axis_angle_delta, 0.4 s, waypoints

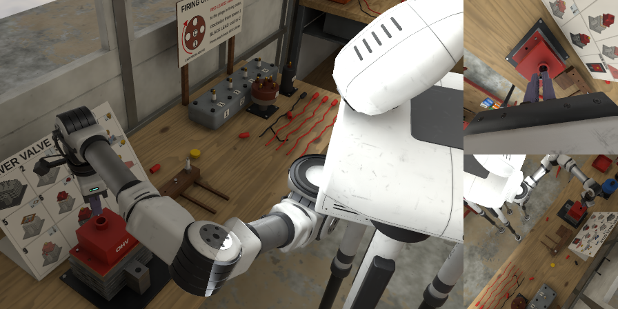R 703 131 243, 0 0 -100, 70 -72 0, 9. Base. Camera 256 667 957, 20 -74 -64, -95 -30 5

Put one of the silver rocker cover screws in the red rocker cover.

position: 0.6 5.3 -5.0; rotation: 0.01 0.00 1.00 28.4; gripper: 0.0
base: 0.0 0.0 0.0
